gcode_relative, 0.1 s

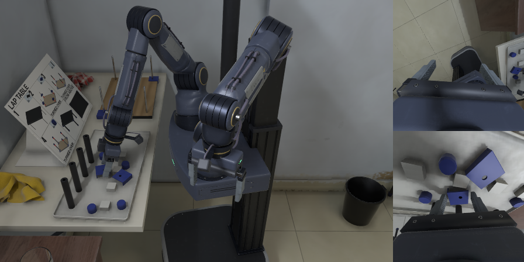R 422 37 29, 35 2 -94, -7 100 0, 59. L 124 449 268, 0 0 -100, 78 -62 0, 110. Base. Camera 303 1082 918, -16 -79 -59, -98 20 0

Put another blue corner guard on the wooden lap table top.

T1 G91 G1 X0.2 Y-0.1 Z-0.3 A0.0 B0.0 C0.0 S19.0
